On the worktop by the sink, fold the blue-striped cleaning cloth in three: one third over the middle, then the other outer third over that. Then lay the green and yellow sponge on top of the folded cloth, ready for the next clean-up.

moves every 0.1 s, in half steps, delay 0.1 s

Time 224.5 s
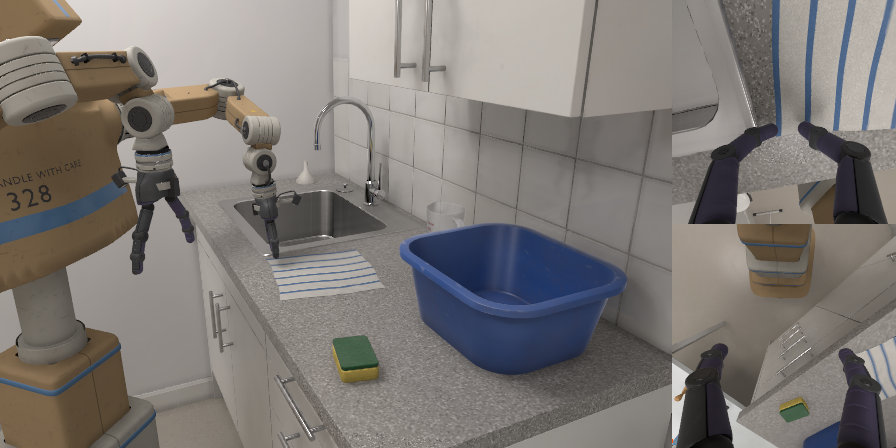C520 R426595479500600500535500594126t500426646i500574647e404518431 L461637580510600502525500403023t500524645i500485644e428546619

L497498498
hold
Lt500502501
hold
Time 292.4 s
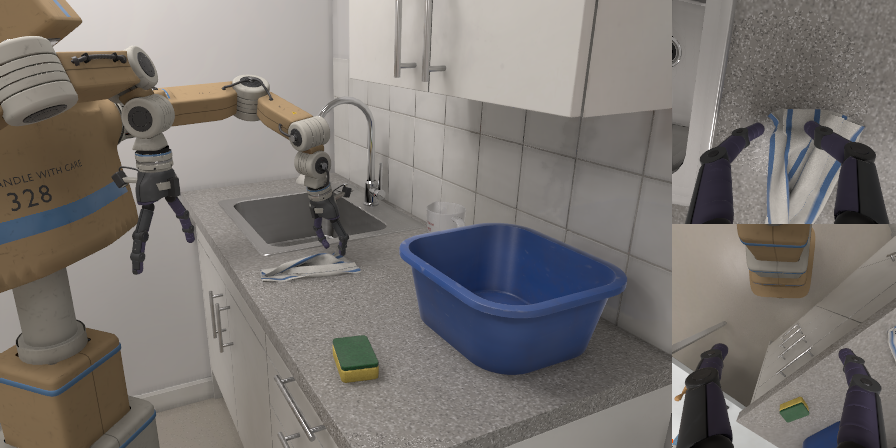C520 R426595479500600500535500594126t500426646i500574647e404518431 L499636581519597516563500423046t500532646i500469647e447543599

L498496499t500499500i500501500
hold
hold
L497496500
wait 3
L497498498t500499500i500503499
L500502497499498502500t500492499i500513497
L501504498t500498500i500504499
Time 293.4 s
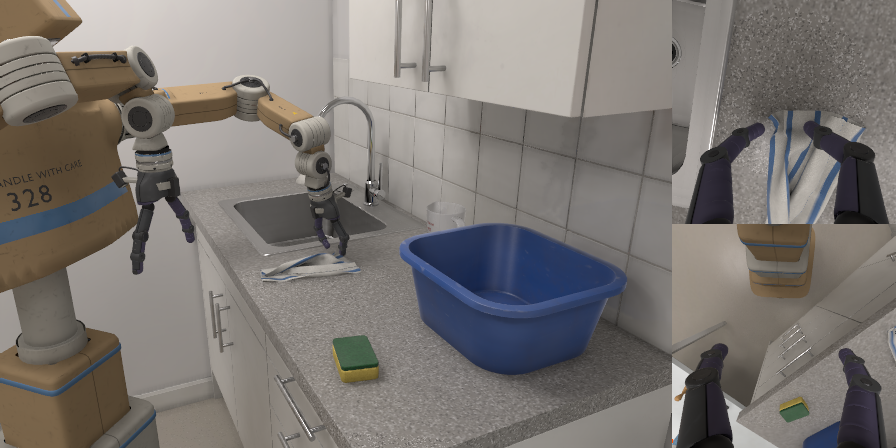C520 R426595479500600500535500594126t500426646i500574647e404518431 L499636581519597516563500423044t500531646i500470647e448543599

L498508499t500491498i500513497
L497510498t500501500i500496501
L497512498t500501501
L498510499i500493502
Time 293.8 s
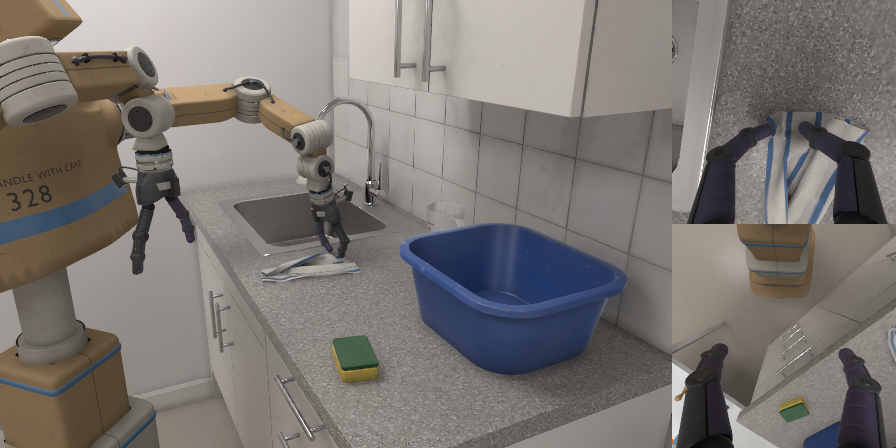C520 R426595479500600500535500594126t500426646i500574647e404518431 L500638581518597516564500423027t500524645i500480645e448544597

L497506500
L496502499
L496504499
hold
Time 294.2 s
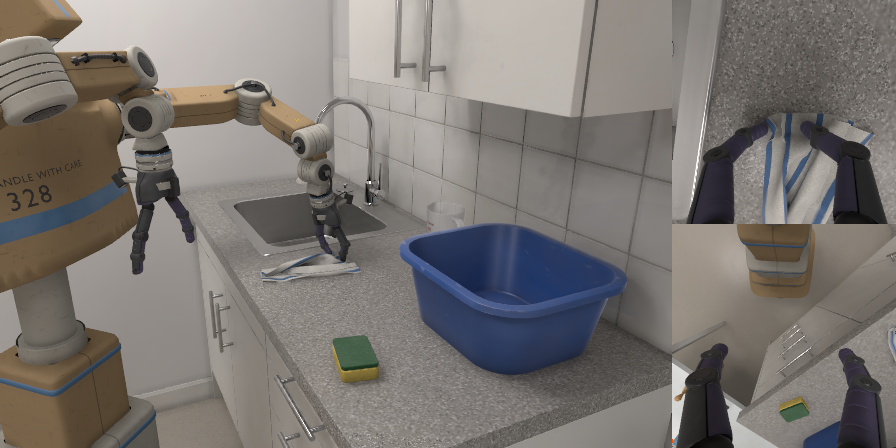C520 R426595479500600500535500594126t500426646i500574647e404518431 L500640581519597516564500423037t500527646i500474646e449545597

L496504499500502500500t500501500
hold
L496504499500500500500
hold
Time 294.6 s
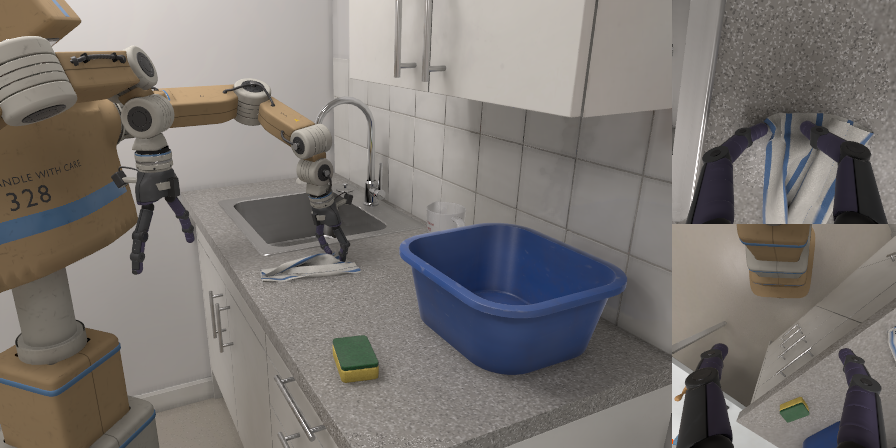C520 R425595479500600500535500594126t500426646i500574647e404518432 L500640581519597515564500423037t500527646i500473646e448546597

L496502499i500499501
hold
Lt500496500i500504501
hold
Lt500495500
Lt500495500i500505500
Lt500496500i500505500
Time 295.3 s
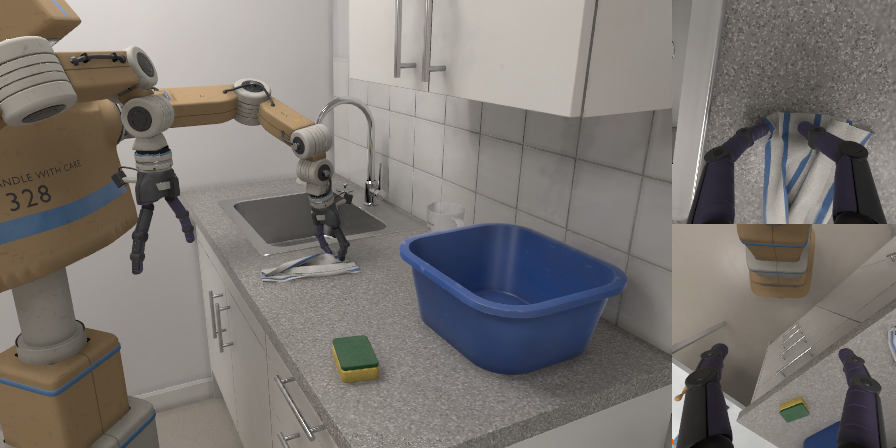C520 R425595479500600500535500594126t500426646i500574647e404518432 L500640581519597516564500423032t500524646i500475647e449546597

Lt500495500
Lt500495500i500505500
Li500505500
L496502499t500495500i500505500
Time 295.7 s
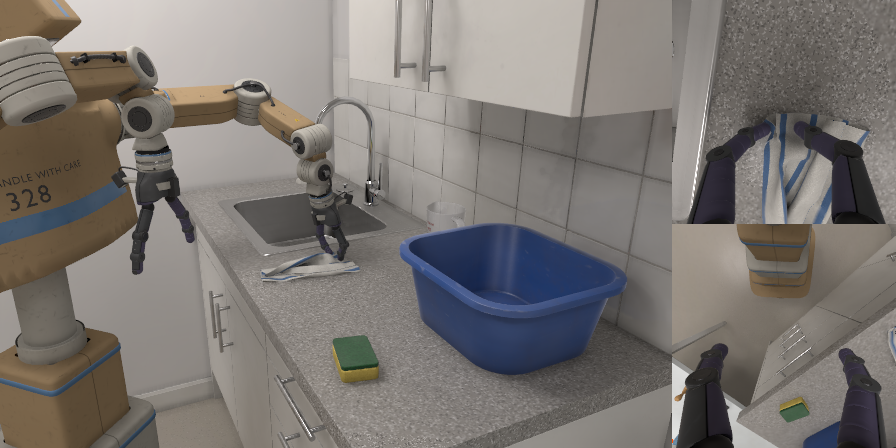C520 R426595479500600500535500594126t500426646i500574647e404518432 L500640581519597516564500423026t500519646i500477647e449546597

Lt500495500i500501500
Li500499500
Lt500495500
Lt500495500
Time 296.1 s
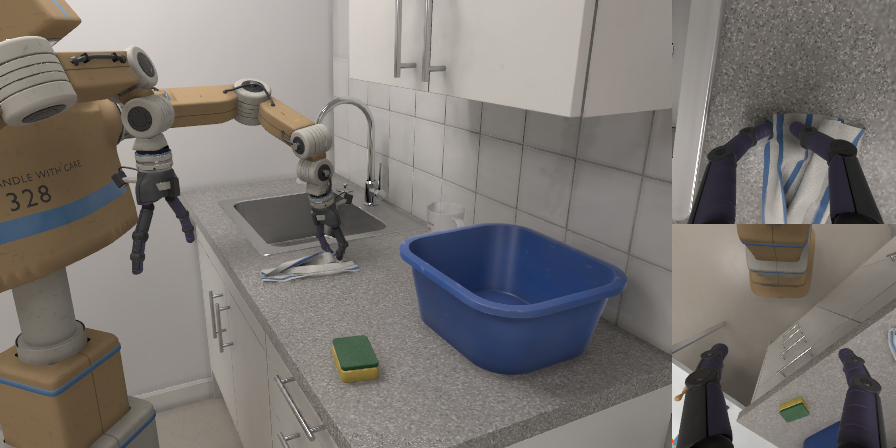C520 R426595479500600500535500594126t500426646i500574647e404518432 L500640581519597515564500423020t500514646i500478646e449546597

hold
Lt500495500
Lt500495500
Lt500495500
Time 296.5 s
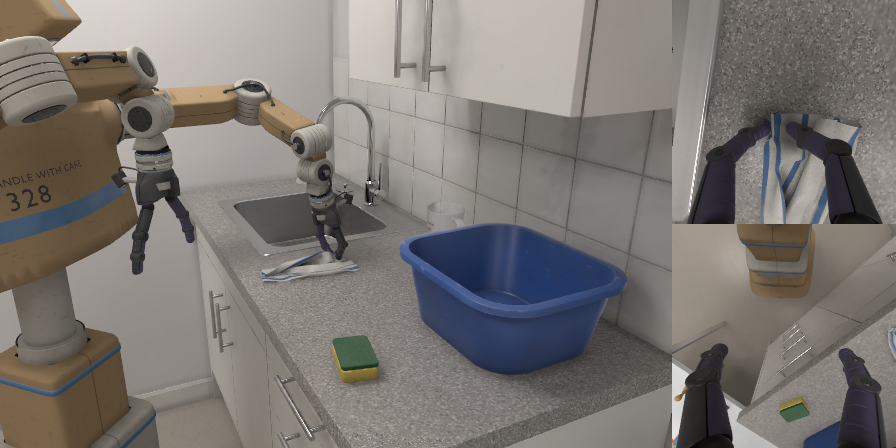C520 R426595479500600500535500594126t500426646i500574647e404518432 L500640580519597515564499423016t500510646i500477646e448546597

Lt500495500
Lt500495500
Lt500495500
Lt500492496i500515496
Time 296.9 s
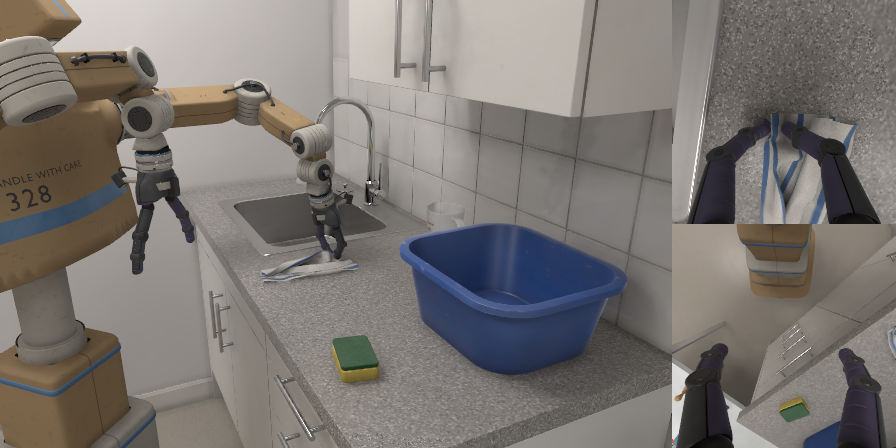C520 R426595479500600500535500594126t500426646i500574647e404518432 L500640580519597515564499423011t500504646i500477646e448546597

Lt500482489i500530487
Lt500476482i500541477
L496500499t500478484i500537479
L497500498t500478485i500536480
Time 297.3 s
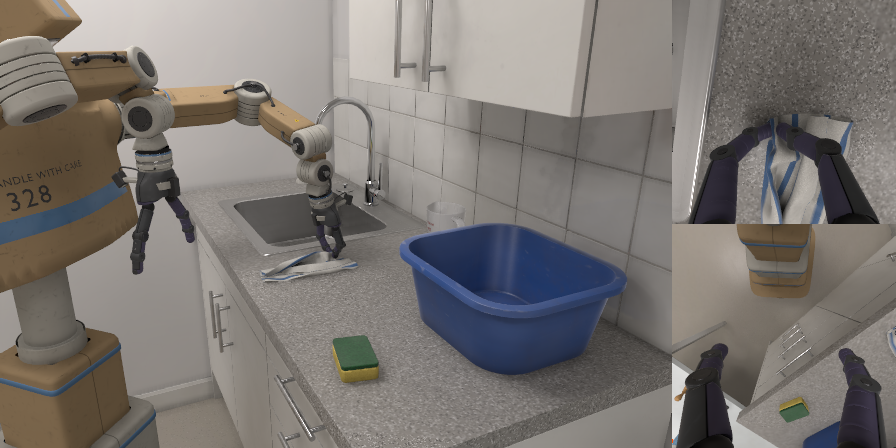C520 R426595479500600500535500594126t500426646i500574647e404518432 L500641581519597515564500423000t500498643i500483644e448546597

L497502498
hold
hold
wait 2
L497490498
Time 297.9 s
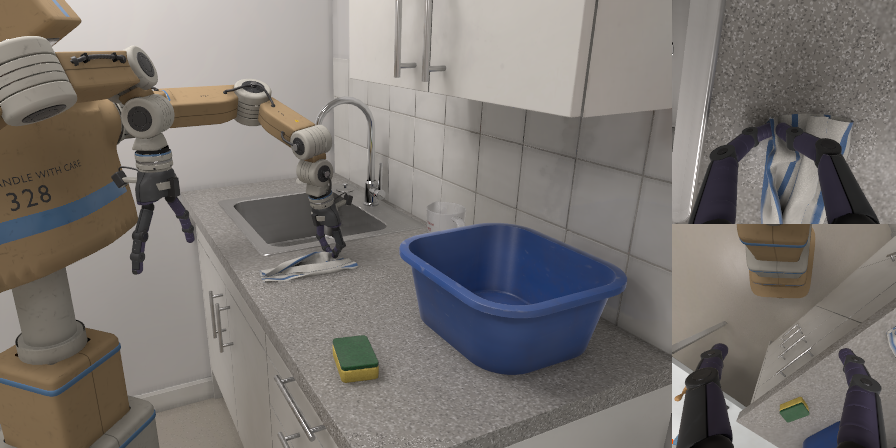C520 R426595479500600500535500594126t500426646i500574647e404518431 L500641581519597516564500423000t500498643i500483644e449546597

L499484494500502500500
L504472488501508498500t500480487i500533483
L507462478501512498500t500486491i500525489
L511464468500516497500t500491495i500517494
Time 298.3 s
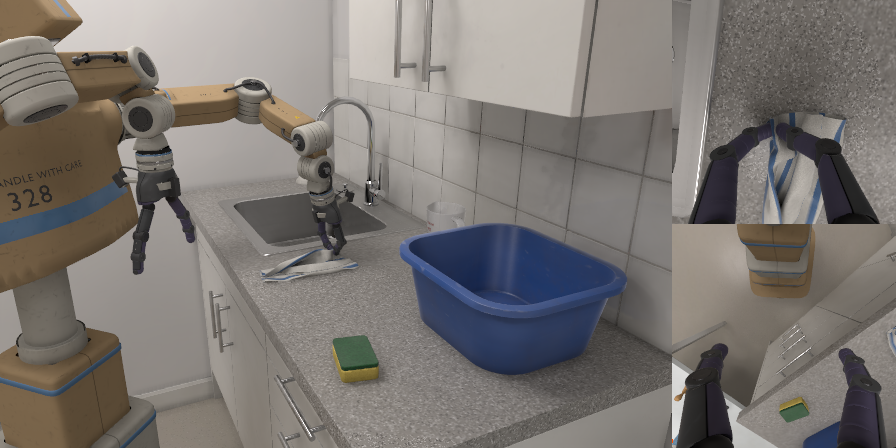C520 R426595479500600500535500594126t500426646i500574647e404518431 L501637579520597515561500421000t500498644i500483645e449545597

L515474464500522497500t500492496i500516495
L517490461501524498500
L517502461502522497500
L513512470502516497500t500490495i500517494
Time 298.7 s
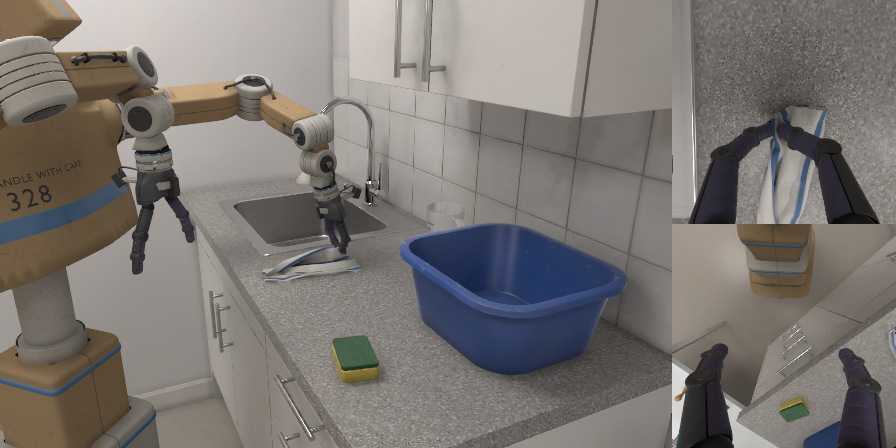C520 R426595479500600500535500594126t500426646i500574647e404518431 L505634572523597512548500412000t500499644i500483645e450542594

L507516480501512498500
L503514490
L498510496
L497504498498502499500
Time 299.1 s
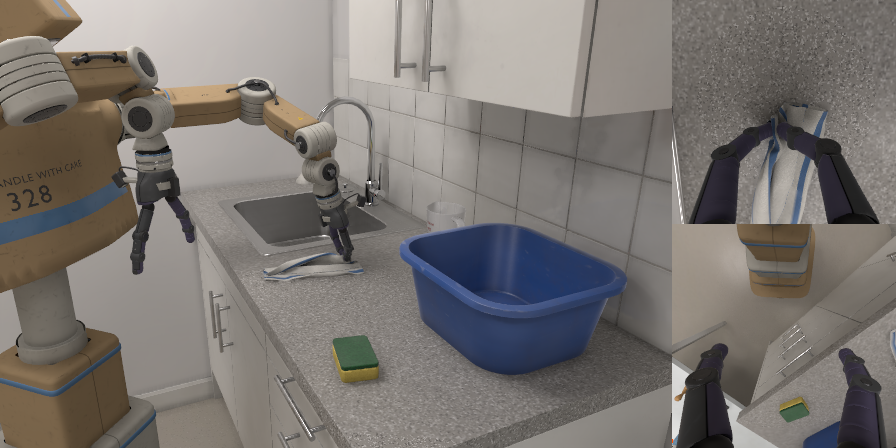C520 R426595479500600500535500594126t500426646i500574647e404518431 L507638568525596511542500409000t500499644i500483646e452544590

hold
hold
hold
L501488498506504499500
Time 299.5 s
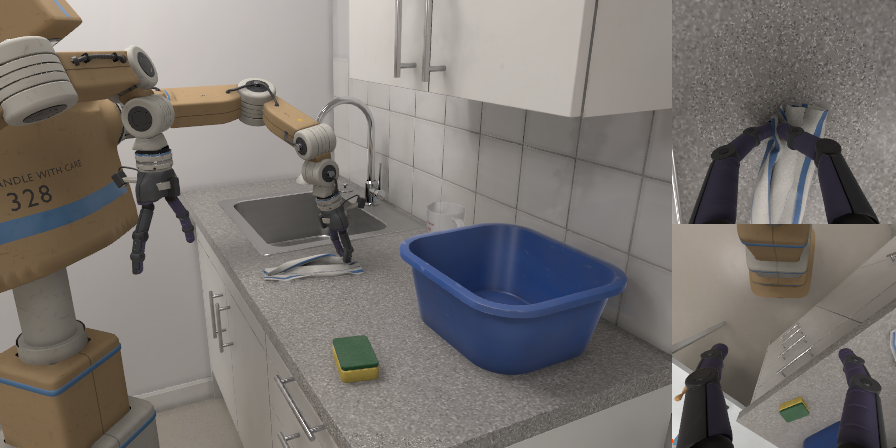C520 R426595479500600500535500594126t500426646i500574647e404518431 L507638568525596511541499409000t500499644i500483646e452545590

L505482496511508498500
L508478493521512499500
L508478489528514499500
L509484484533514500500t500488493i500519492
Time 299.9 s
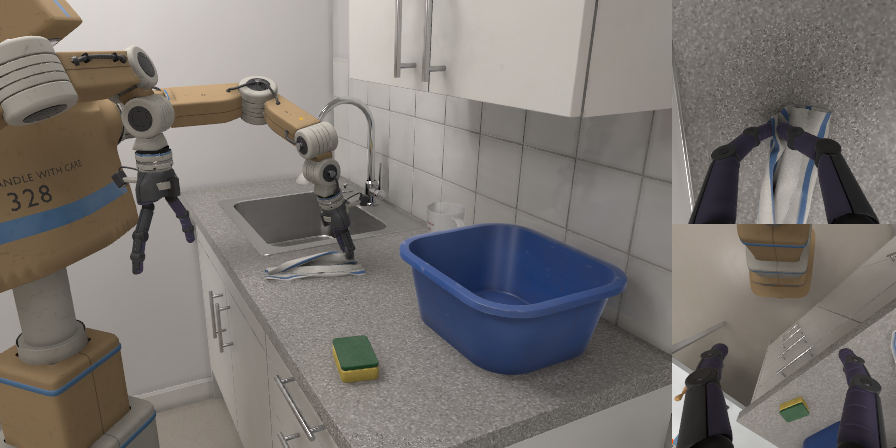C520 R426595479500600500535500594126t500426646i500574647e404518431 L509635567527594521533512406000t500499644i500483646e455543583

L509492482536514499500
L506498479536512499500t500488494
L505502481537510501500
L504506478537510501500t500490494i500517493
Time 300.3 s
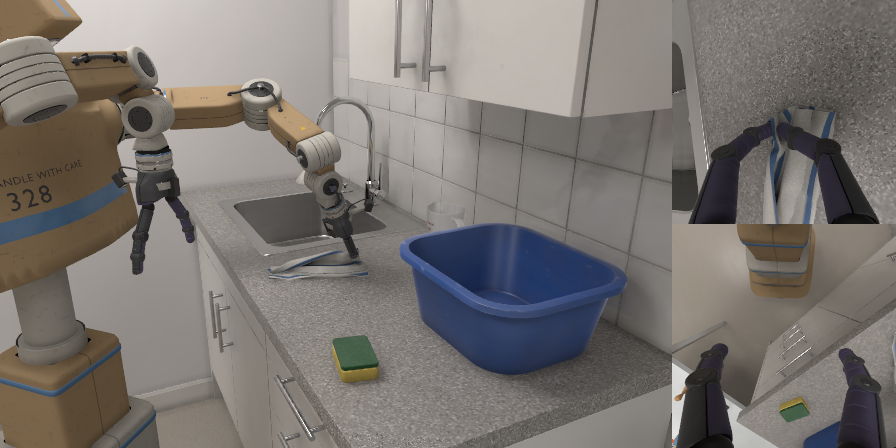C520 R426595479500600500535500594126t500426646i500574647e404518432 L511634565529587539526532409000t500499644i500483646e458544571

L503510477536510499500t500487493i500522491
L501512478531510499500t500484490i500526488
L499512482524508498500t500482489i500529486
L497510488516506499500t500483490i500528487
